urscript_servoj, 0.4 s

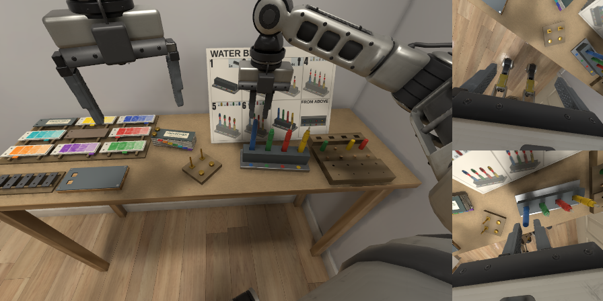R joints 83 55 -69 100 88 -105 72, 451 -275 179, 0 0 -100, -47 -88 0, 23. L joints 108 10 -80 85 107 -104 79, 403 -15 292, 0 0 -100, 0 -100 0, 110. Torso joints 372. Camera 114 -33 448, 65 -29 -71, -41 -91 0
servoj([1.4518, 0.9544, -1.2099, 1.7407, 1.5436, -1.8384, 1.2564]) # right
rq_move(201) # right
servoj([1.8936, 0.1695, -1.3934, 1.4767, 1.8756, -1.8218, 1.3754]) # left
rq_move(0) # left
set_torso([0.372])

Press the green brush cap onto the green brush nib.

servoj([1.4270, 1.1299, -1.1708, 1.7551, 1.5640, -1.8461, 1.0589]) # right
